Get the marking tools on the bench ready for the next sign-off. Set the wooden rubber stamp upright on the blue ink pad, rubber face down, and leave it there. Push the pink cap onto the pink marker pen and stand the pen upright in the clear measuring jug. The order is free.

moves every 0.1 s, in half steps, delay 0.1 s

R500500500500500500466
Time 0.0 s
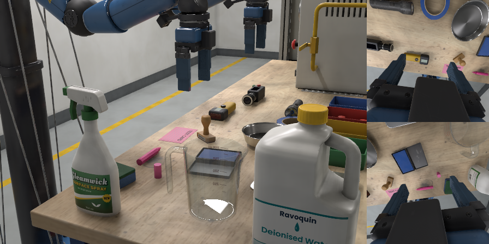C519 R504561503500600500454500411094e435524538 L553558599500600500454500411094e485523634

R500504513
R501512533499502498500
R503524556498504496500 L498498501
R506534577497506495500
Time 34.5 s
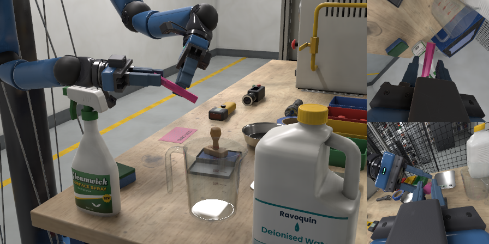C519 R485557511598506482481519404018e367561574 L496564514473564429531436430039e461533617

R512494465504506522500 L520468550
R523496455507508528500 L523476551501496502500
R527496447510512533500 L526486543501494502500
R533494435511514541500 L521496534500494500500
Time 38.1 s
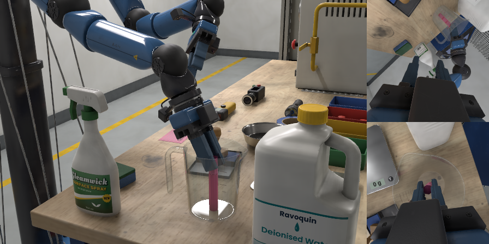C519 R513593460539588472440501420018e431518524 L503559528476565427535436432039e462539625

R498504501501500502513
hold
hold
hold
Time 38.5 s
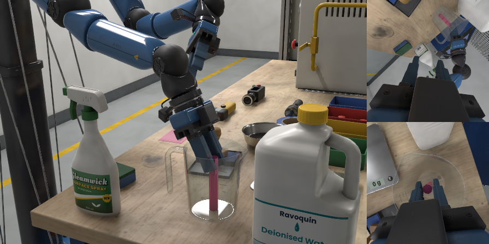C519 R513594460538588472440500420031e431517524 L503559528476565427535436432039e462539625

hold
R498496501
R498486501
R496474502
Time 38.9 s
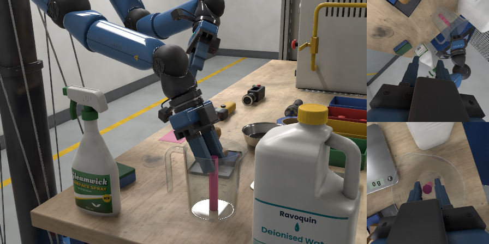C519 R513593460538588472440500420031e430519524 L503559528476565427535436432039e462539625

R493454504
R487436509500500500535
R479422512
R475416517
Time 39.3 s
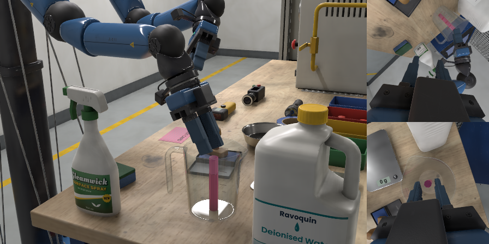C519 R510579461538588472440500420031e425528528 L503559528476565427535436432039e462539625

R474422519
R477434520
R484452517
R490468512
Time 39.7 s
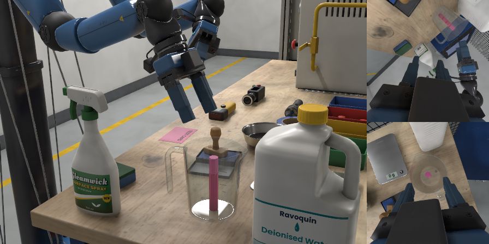C519 R505564465538588472440500420066e422532530 L503559528476565427535436432039e462539625

R496484506
hold
hold
hold
